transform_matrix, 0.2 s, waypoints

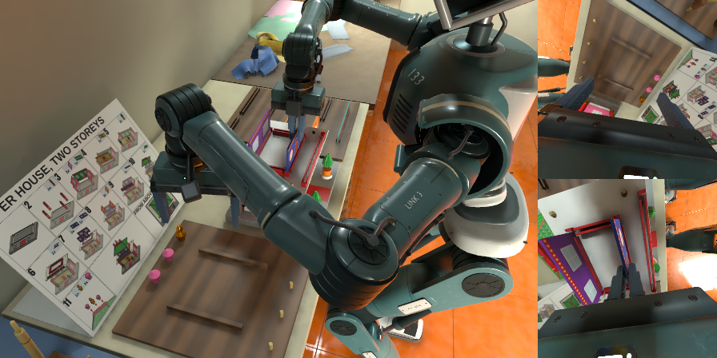R 352 37 180, 0 0 -100, -100 1 0, 7. L 429 394 234, 0 0 -100, 98 21 0, 110. Base. Camera 170 835 749, 23 -72 -65, -95 -30 0
right matrix: -0.006 -1.000 0.001 0.352 -1.000 0.006 -0.001 0.037 0.001 -0.001 -1.000 0.180; gripper: 0.007
left matrix: -0.212 0.977 -0.004 0.429 0.977 0.212 -0.002 0.394 -0.001 -0.004 -1.000 0.234; gripper: 0.110
base: 0.000 0.000 0.000

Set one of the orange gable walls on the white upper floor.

right matrix: -0.007 -1.000 0.002 0.352 -1.000 0.007 0.000 0.037 0.000 -0.002 -1.000 0.181; gripper: 0.018
left matrix: -0.212 0.977 -0.003 0.429 0.977 0.212 -0.002 0.394 -0.001 -0.004 -1.000 0.234
